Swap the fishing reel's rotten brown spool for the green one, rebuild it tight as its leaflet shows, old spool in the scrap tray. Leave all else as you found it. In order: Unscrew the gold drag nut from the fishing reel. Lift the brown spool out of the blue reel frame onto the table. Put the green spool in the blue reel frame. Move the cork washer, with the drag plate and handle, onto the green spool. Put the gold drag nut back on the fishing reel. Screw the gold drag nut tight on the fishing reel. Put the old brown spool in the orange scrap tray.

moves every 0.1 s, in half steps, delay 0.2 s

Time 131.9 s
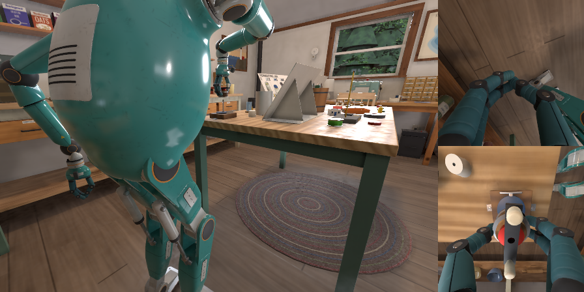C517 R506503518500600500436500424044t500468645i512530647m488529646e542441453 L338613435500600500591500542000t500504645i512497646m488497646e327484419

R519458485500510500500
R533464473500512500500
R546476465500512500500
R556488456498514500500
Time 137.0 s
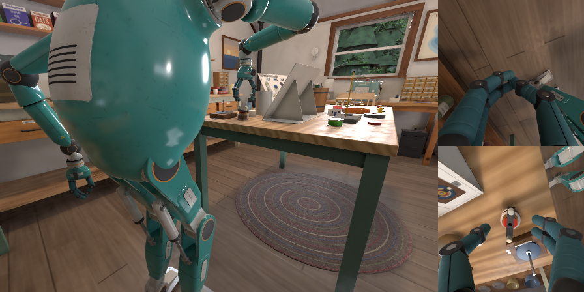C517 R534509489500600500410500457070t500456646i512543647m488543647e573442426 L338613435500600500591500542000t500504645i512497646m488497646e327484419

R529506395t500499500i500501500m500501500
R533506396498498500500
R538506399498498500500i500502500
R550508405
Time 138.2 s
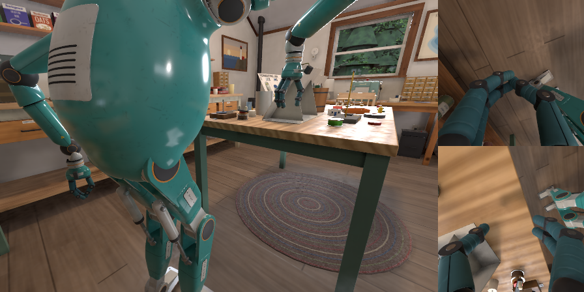C517 R573513434500600500412500453074t500454646i512545647m488545647e584430364 L338613435500600500591500542000t500504645i512497646m488497646e328484419

R608506523t500499500i500501500
R605506525500498500500
R605506525
R604508523500498498500
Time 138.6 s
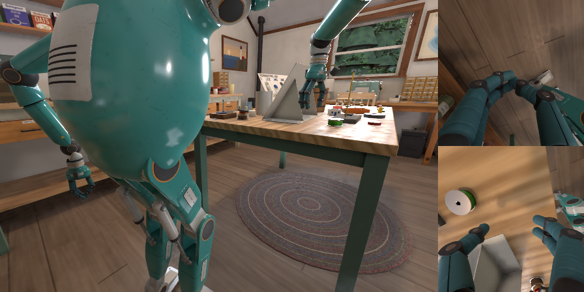C517 R597515437500600500412500452074t500454646i512545647m488545647e585431368 L338613435500600500591500542000t500504645i512497646m488497646e328484419

R594510521
R563522514501498496500
R529534507
R510524502
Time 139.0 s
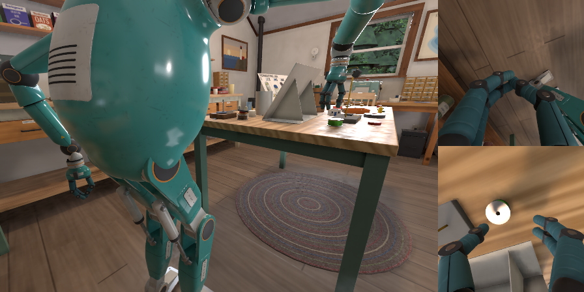C517 R619517442499600500413499451075t500453646i512545647m488545647e586438378 L338613435500600500591500542000t500504645i512497646m488497646e328484419

hold
hold
R500500500500500500500
hold
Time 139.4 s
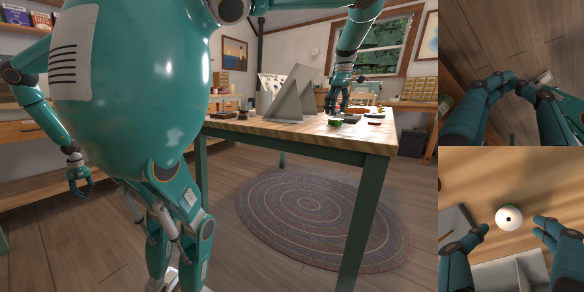C517 R623521443500600500413500450075t500453646i512545647m488545647e586441381 L338613435500600500591500542000t500504645i512497646m488497646e327484419

hold
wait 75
R504518503
R507534505
R505542505
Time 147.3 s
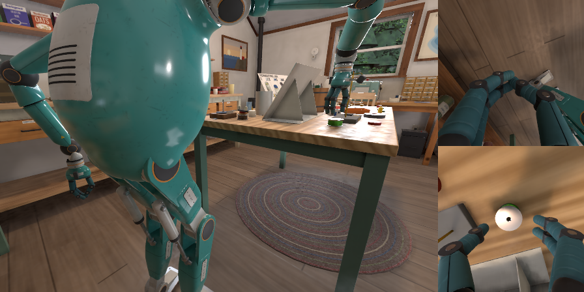C517 R623522443500600500413500450075t500453646i512545647m488545647e586441381 L338613435500600500591500542000t500504645i512497646m488497646e328484419

R502538502
R500534500
R500528500
R500516500
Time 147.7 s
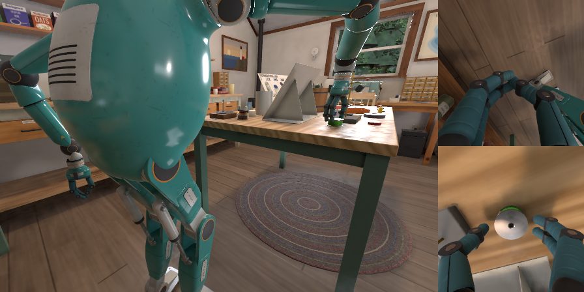C517 R624530444500600500413500450075t500453646i512545647m488545647e587445384 L338613435500600500591500542000t500504645i512497646m488497646e328484419

hold
R500500500
Rt500505500i500495500m500495500
hold
Rm500495500
Rt500505500i500495500m500495500
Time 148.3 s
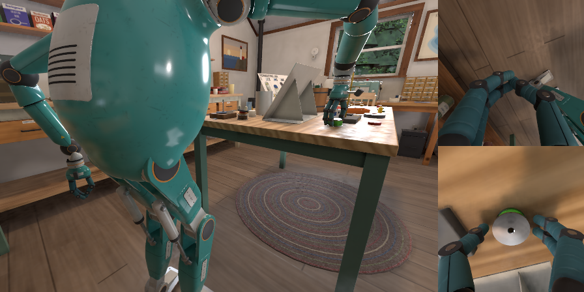C517 R624533444500600500413500450074t500454646i512545647m488545647e586447385 L338613435500600500591500542000t500504645i512497646m488497646e328484419

Rt500505500i500495500m500495500
Rt500505500i500495500m500495500
Rt500505500i500495500m500495500
Rt500505500i500495500m500495500
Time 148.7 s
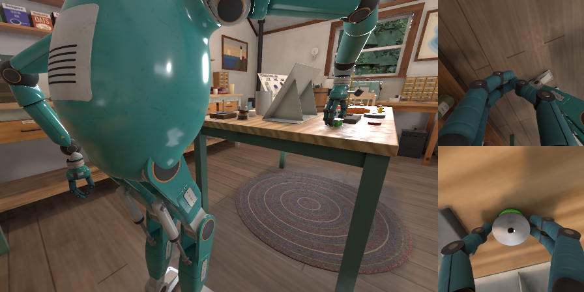C517 R624533444500600500413500450062t500460646i512539647m488539647e586447385 L338613435500600500591500542000t500504645i512497646m488497646e328484419

Rt500505500i500495500m500495500
Rt500505500i500495500m500495500
Rt500505500i500494500m500495500
Rt500501500i500498500m500495500
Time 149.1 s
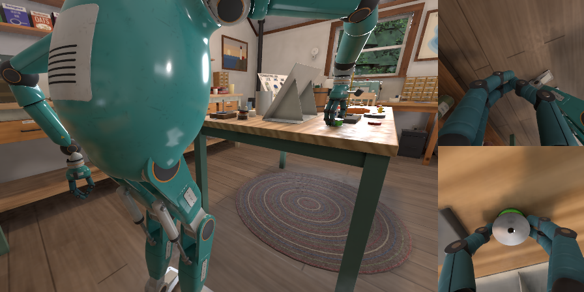C517 R624533444500600500413500450051t500466646i512533647m488533647e586447385 L338613435500600500591500542000t500504645i512497646m488497646e328484419

R500496500t500502500m500499500
R500486500t500507498i500495498m500496499
R500474500t500513497i500491498m500493498
R500466500t500515496i500489497m500490497
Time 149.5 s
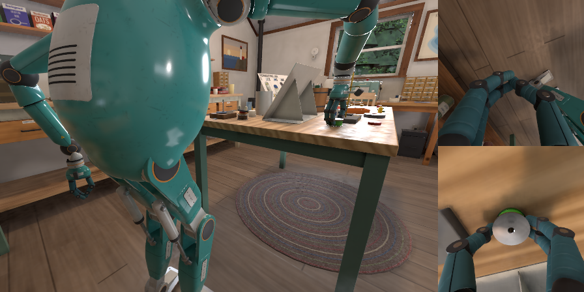C517 R624533443500600500413500450047t500467646i512532647m488530647e586447385 L338613435500600500591500542000t500504645i512497646m488497646e327484419

R500464500
R500466500i500488498m500490498
R500476500
hold
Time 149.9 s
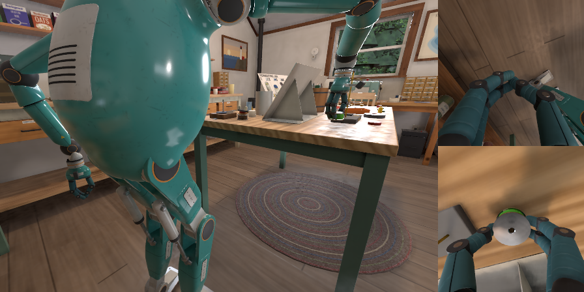C517 R624525443500600500413500450044t500469645i512531647m488529646e587444383 L338613435500600500591500542000t500504645i512497646m488497646e327484419

hold
hold
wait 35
R476496496500492500500
R448492494500482500500
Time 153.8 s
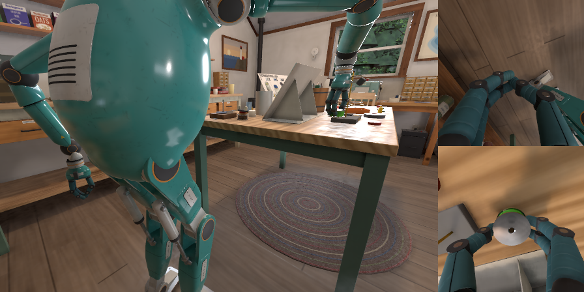C517 R624523443500600500413500450044t500469645i512531647m488529646e587443383 L338613435500600500591500542000t500504645i512497646m488497646e328484419

R425488490500474500500
R409486488500468500500
R399486486500464502500e495470465
R395486485500462502500e495472471
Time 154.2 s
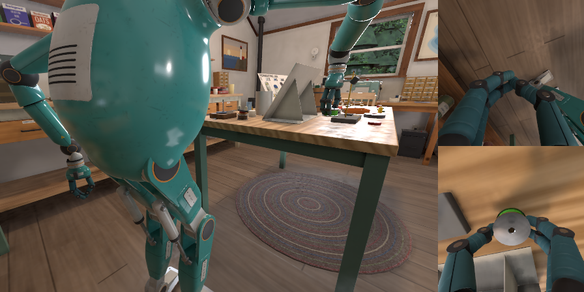C517 R614522442500600500420500440044t500469645i512531647m488529646e586439377 L338613435500600500591500542000t500504645i512497646m488497646e328484419

R395484485500462502500e494478473
R397484486500462502500e495480481
R395486487500462502500e496488487
R396486490500462502500e498494498
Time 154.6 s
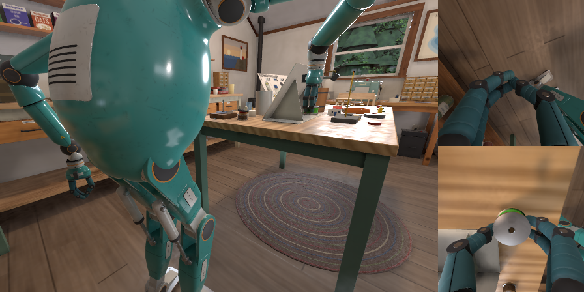C517 R591518439501600500440501420044t500469645i512531647m488529646e585433370 L338613435500600500591500542000t500504645i512497646m488497646e327484419

R400484494500464500500
R401488498498464502500
R409482510500462502500
R412486516500462502500
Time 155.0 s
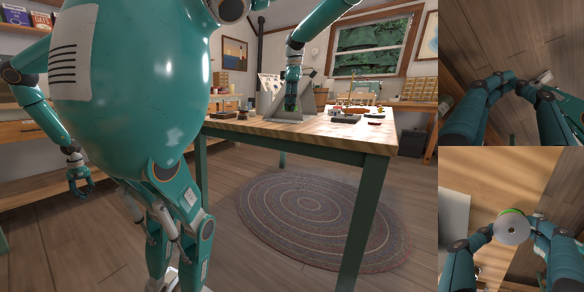C517 R568516437500600500466500406044t500469645i512531647m488529646e585432369 L338613435500600500591500542000t500504645i512497646m488497646e328484419

R419486526500462500500
R424486534500462500500
R426484545500462502500e496512588
R431484552500464502500
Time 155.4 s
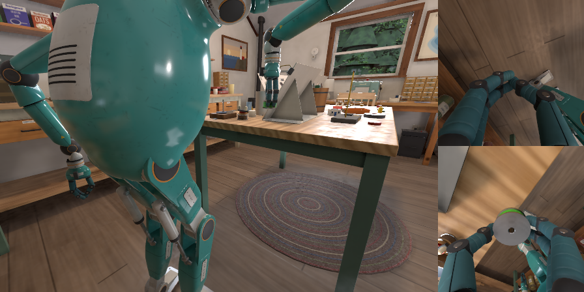C517 R549512441500600500494500400044t500469645i512531647m488529646e586434379 L338613435500600500591500542000t500504645i512497646m488497646e328484419

R438486559500464500500
R441486568500462500500
R445486578500462500500
R450484585500464500500
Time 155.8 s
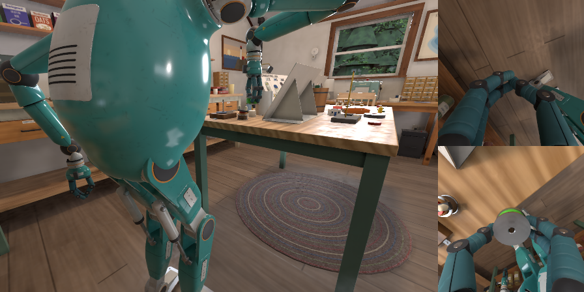C517 R534509452500600500523500403044t500469645i512531647m488529646e584437399 L338613435500600500591500542000t500504645i512497646m488497646e327484419

R453484592502464500500
R455486594502462500500e450498585
R457486594500462500500
R456484596502462498500
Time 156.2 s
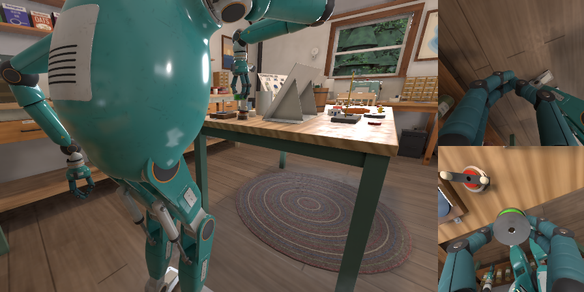C517 R522506471500600500550500413044t500469645i512531647m488529646e576440420 L338613435500600500591500542000t500504645i512497646m488497646e327484419

R455486594502464500500
R457484594502464500500
R459486591502464498500
R462490583502466498500
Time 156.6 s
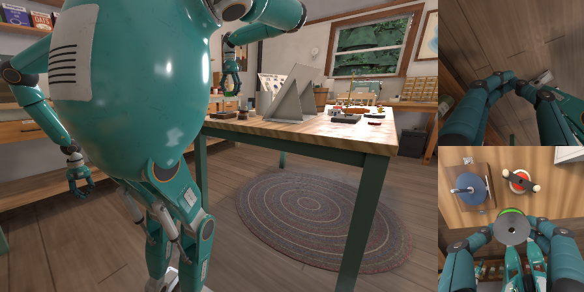C517 R512502492500600499573500431044t500469645i512531647m488529646e563440438 L338613435500600500591500542000t500504645i512497646m488497646e327484419

R475506555502474500500
R488520524502482500500
R499518508502490500500
hold
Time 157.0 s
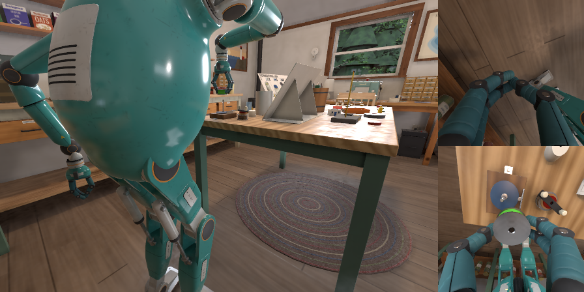C517 R504501509500600499587500451044t500469645i512531647m488529646e549440449 L338613435500600500591500542000t500504645i512497646m488497646e327484419

R500500500
hold
hold
hold
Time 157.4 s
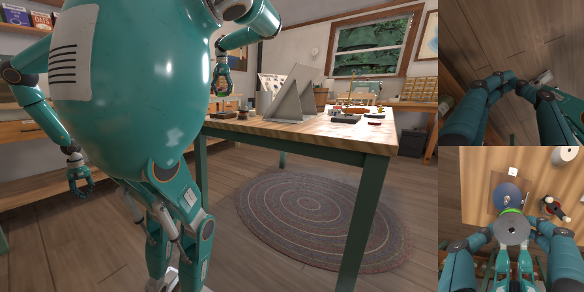C517 R504503510499600500589500455044t500469645i512531647m488529646e548441450 L338613435500600500591500542000t500504645i512497646m488497646e328484419

R500500500500500498500
hold
hold
hold
hold
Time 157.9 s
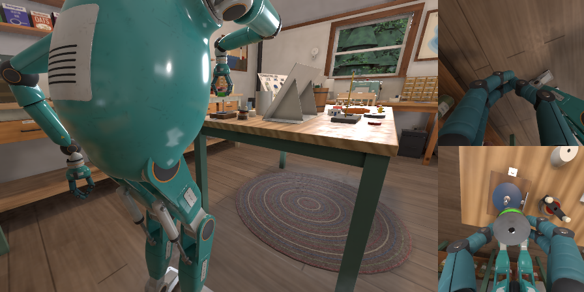C517 R504504510500600500589500455044t500469645i512531647m488529646e548441450 L338613435500600500591500542000t500504645i512497646m488497646e327484419

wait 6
R502500512
R506502527
R507502535
R506504537
R502512525
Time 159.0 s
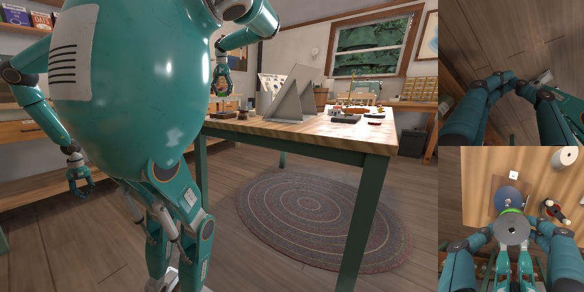C517 R505504513500600500589500455044t500469645i512531647m488529646e546442451 L338613435500600500591500542000t500504645i512497646m488497646e327484419

R500518510
R502516502
R502514500
R500512500
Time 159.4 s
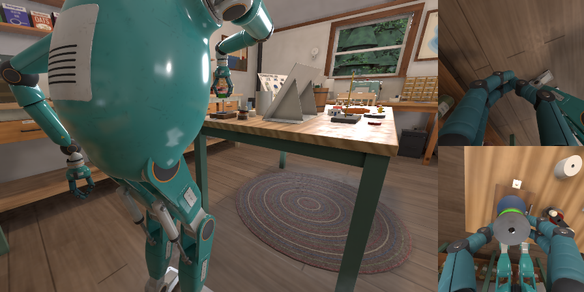C517 R505506518500600500589500455044t500469645i512531647m488529646e542443453 L338613435500600500591500542000t500504645i512497646m488497646e327484419

R500510500
R500506500
hold
hold
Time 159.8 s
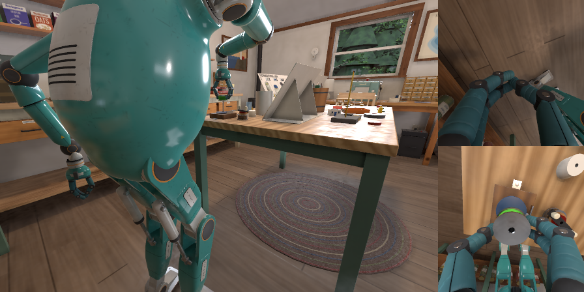C517 R506509518500600500589500455044t500469645i512531647m488529646e542445453 L338613435500600500591500542000t500504645i512497646m488497646e327484419

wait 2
R500516500
R500534500
R500542500
R500540500
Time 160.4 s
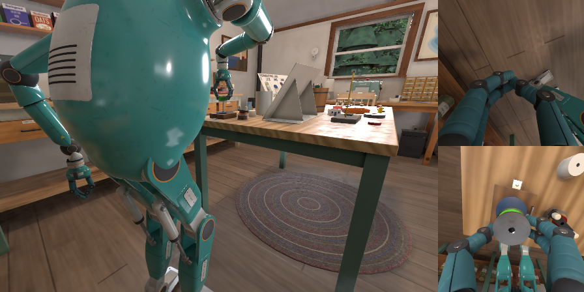C517 R505511518500600500589500455044t500469645i512531647m488529646e542445453 L338613435500600500591500542000t500504645i512497646m488497646e328484419

R500538500
R500536500
R500526500
R500518500t500510498i500491498m500493499
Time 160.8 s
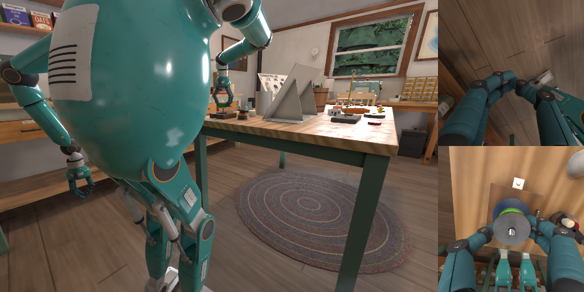C517 R505520518500600500589500455044t500469645i512531647m488529646e541451453 L338613435500600500591500542000t500504645i512497646m488497646e327484419

R500510500t500503500i500497500m500498500
Rt500499500i500501500m500501500
Rt500498500i500502500m500502500
Rt500497500i500503500m500503500
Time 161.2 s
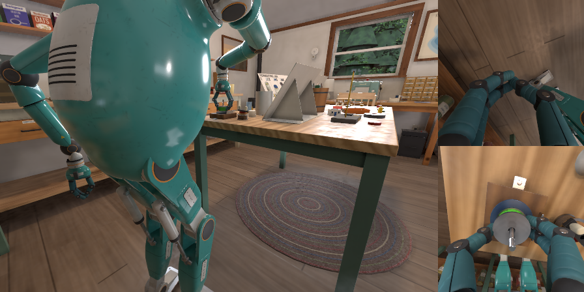C517 R505524518500600500589500455044t500469645i512531647m488530646e540453453 L338613435500600500591500542000t500504645i512497646m488497646e327484419

Rt500496500i500504500m500504500
Rt500488500i500511500m500512500
Ri500511500m500513500
Rt500491500
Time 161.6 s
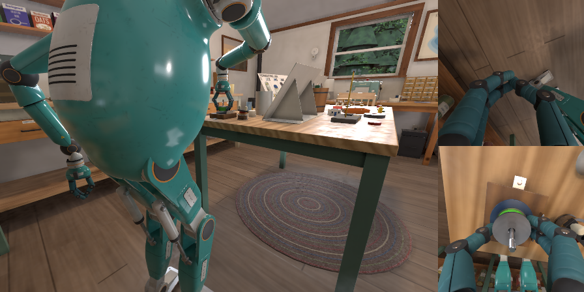C517 R505524518500600500589500455050t500465646i512534647m488532647e540453453 L338613435500600500591500542000t500504645i512497646m488497646e328484419

Rm500505500
hold
Rm500502500
hold
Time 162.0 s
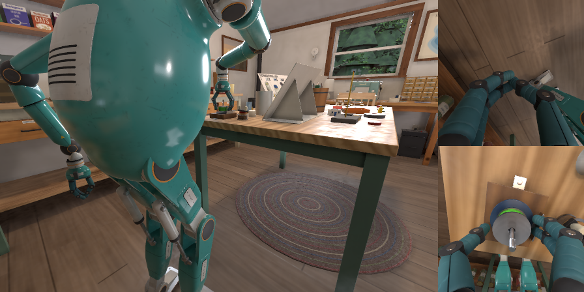C517 R505524518500600500589500455073t500454646i512544647m488543647e540453453 L338613435500600500591500542000t500504645i512497646m488497646e327484419

Rm500503500
hold
hold
Rm500504500
hold
hold
Rm500504500
hold
Rm500505500
hold
hold
hold
Rm500505500
hold
Rm500506500
hold
hold
hold
hold
hold
Rm500507500
hold
hold
hold
hold
hold
Rm500507500
hold
Rm500508500
hold
hold
hold
hold
hold
Rm500508499
hold
hold
hold
hold
hold
Rm500507500
hold
hold
hold
hold
hold
Rm500507501
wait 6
Rm500506500
hold
hold
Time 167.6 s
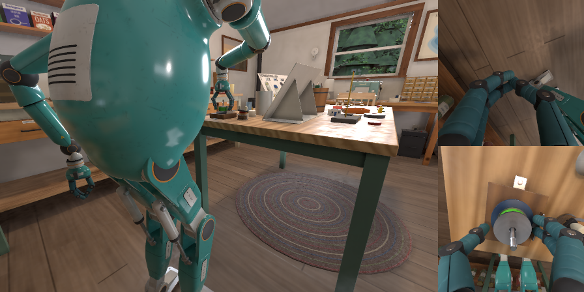C517 R505524518500600500589500455073t500454646i512544647m488545647e540453454 L338613435500600500591500542000t500504645i512497646m488497646e327484419

hold
Rm500506499
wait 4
R502478498
R502456498
R500440500m500499500
R498438500t500501500i500499500m500495501
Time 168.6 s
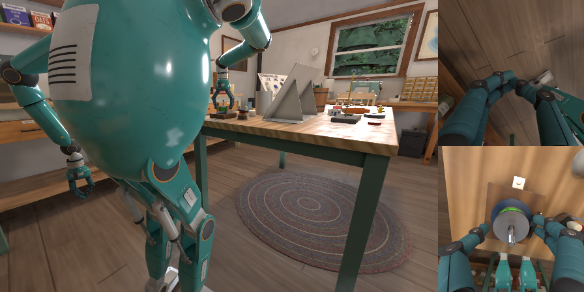C517 R506521518500600500589500455076t500454646i512544647m488549646e540452453 L338613435500600500591500542000t500504645i512497646m488497646e327484419

R498432498500492500500
R497434491500484500500t500502500m500498501
R497456457498476500500t500507500i500495500m500496500
R496484422498470500500t500504500m500496500
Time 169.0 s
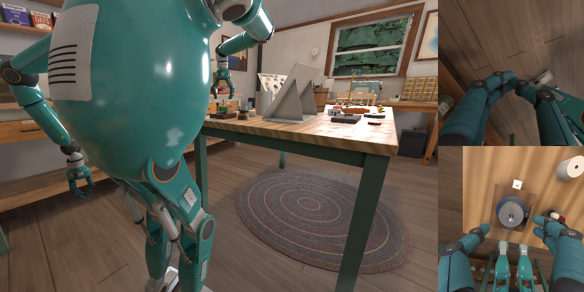C517 R505506518500600501591500459073t500455646i512544647m488546647e542444453 L338613435500600500591500542000t500504645i512497646m488497646e327484419

R497504406500466502500t500503500
R503514405498464502500t500503500i500496500m500495500
R522518425498464500500m500495500
R544518452498464500500t500504500i500496500
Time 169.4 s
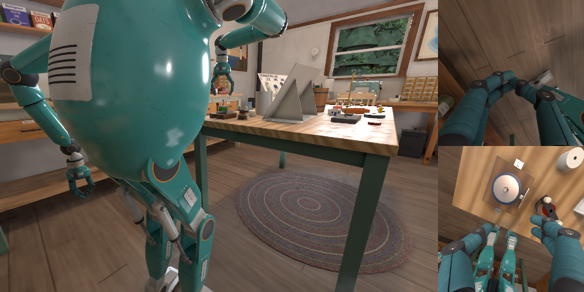C517 R505504499500600501599500484064t500459646i512539647m488542647e556441444 L338613435500600500591500542000t500504645i512497646m488497646e327484419

R569516485498464502500t500501500i500499500m500499500
R585516512498464502500t500505499i500496499m500497499
R589518524500466500500t500502500i500498500m500497500
R581522527500470498500t500504499i500497499
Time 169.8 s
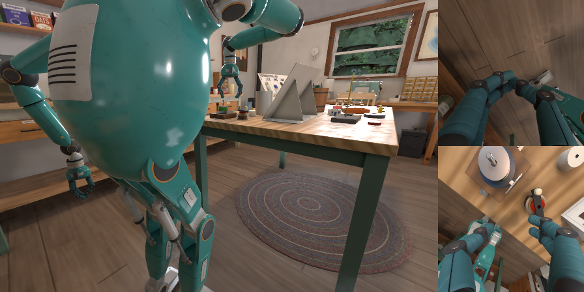C517 R516507493500600500600500509058t500462646i512537647m488539647e564442437 L338613435500600500591500542000t500504645i512497646m488497646e327484419

R554528519500476498500t500508499i500493499m500493499
R523532508500484500500t500499500i500499500m500498500
R506522503500492500500i500501501
Ri500503501
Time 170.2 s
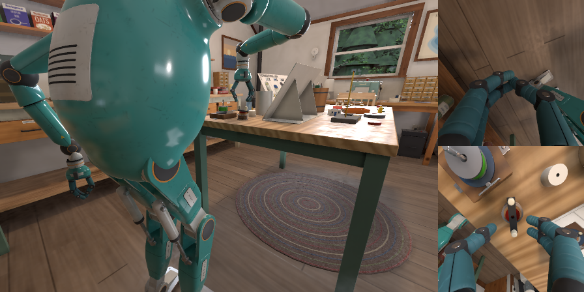C517 R531512498500600500596500529047t500468645i512532646m488534646e567445433 L338613435500600500591500542000t500504645i512497646m488497646e327484419

Ri500502500
hold
hold
hold
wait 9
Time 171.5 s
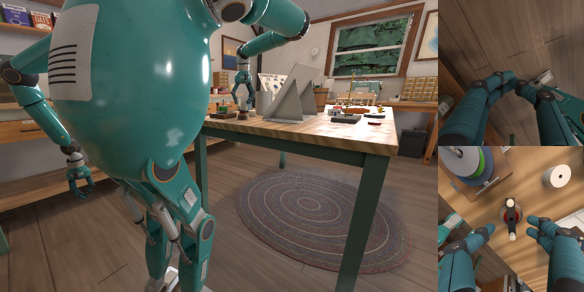C517 R531514498500600500595500531053t500464645i512534647m488534647e567446433 L338613435500600500591500542000t500504645i512497646m488497646e327484419

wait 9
R500516498500498498500
R501532496
R501538496500500498500
R502534500
R500532500
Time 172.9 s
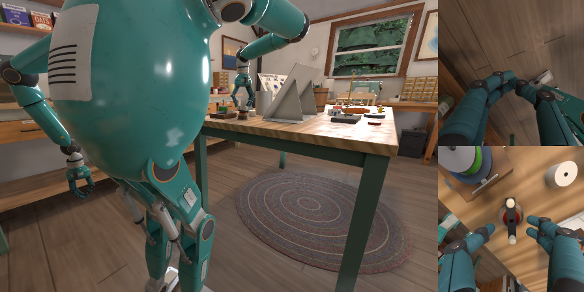C517 R531519497501600500595499532053t500464645i512534647m488534647e567448433 L338613435500600500591500542000t500504645i512497646m488497646e327484419

R500530500
R500528500
R500526500
R500516500
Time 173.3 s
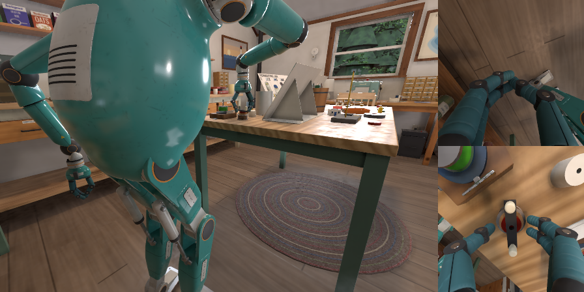C517 R531526497501600500595499531053t500464645i512534647m488534647e566452433 L338613435500600500591500542000t500504645i512497646m488497646e327484419

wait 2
Rt500504500i500496500m500496500
Rt500505500i500495500m500495500
Ri500495500m500495500
Rt500499500i500499500m500499500
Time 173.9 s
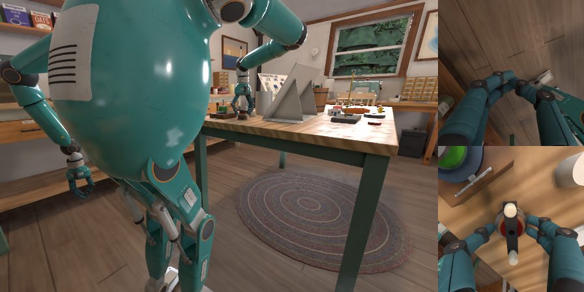C517 R531529497501600500595499531052t500464645i512534647m488534647e566454434 L338613435500600500591500542000t500504645i512497646m488497646e327484419

Rt500503500i500498500m500498500
Rt500506499i500497499m500496499
hold
Rt500506499i500496499m500495499
Rt500505499i500496499
Rt500505499i500495499m500495499
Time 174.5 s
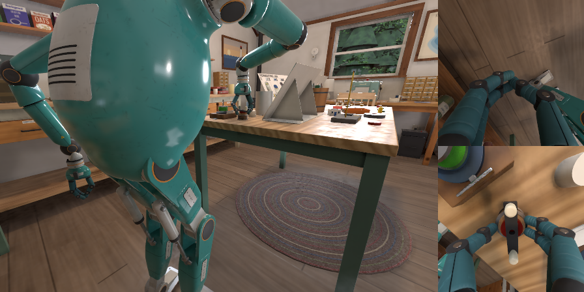C517 R531528497501600500595499531043t500469645i512530646m488529646e566454434 L338613435500600500591500542000t500504645i512497646m488497646e327484419

Rt500506499m500495499
Rt500507499i500494499m500494499
Rt500507499m500494499
R500504500500502500500i500493499m500493499
hold
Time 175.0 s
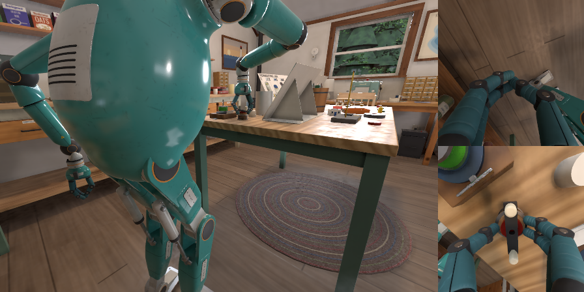C517 R531528497501600500595499531039t500472645i512528646m488528646e566454434 L338613435500600500591500542000t500504645i512497646m488497646e328484419

R500504500500500500500
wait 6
R500494498
R500484498
R500472500t500508498
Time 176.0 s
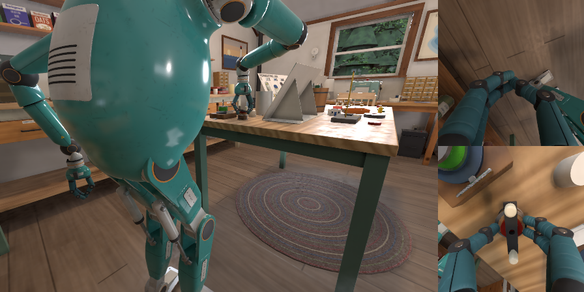C517 R532528497501600500595499531038t500472645i512527646m488527646e566454433 L338613435500600500591500542000t500504645i512497646m488497646e328484419

R500464500
R500464500
R500470500
R500482500
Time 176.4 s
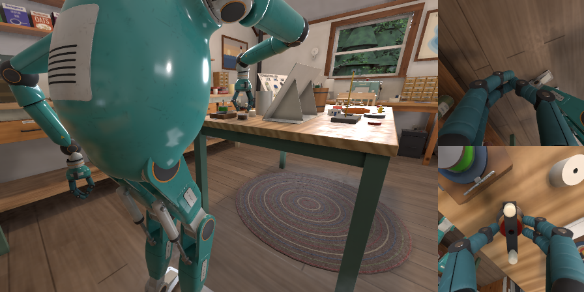C517 R532523497501600500595499531038t500472645i512527646m488526646e567451433 L338613435500600500591500542000t500504645i512497646m488497646e327484419

hold
hold
hold
hold
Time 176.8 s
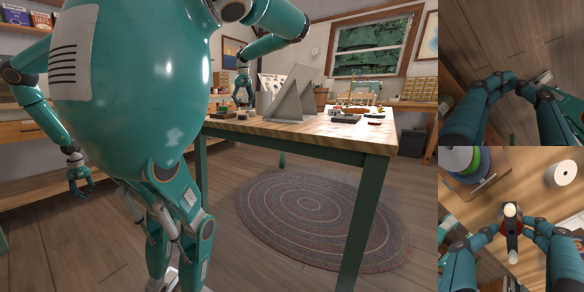C517 R532518497501600500595499531038t500472645i512527646m488526646e567448433 L338613435500600500591500542000t500504645i512497646m488497646e327484419

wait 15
R490488513500494500500
R478476525500488500500
R468468535500484500500
R463462541500480500500
R460456546500478500500
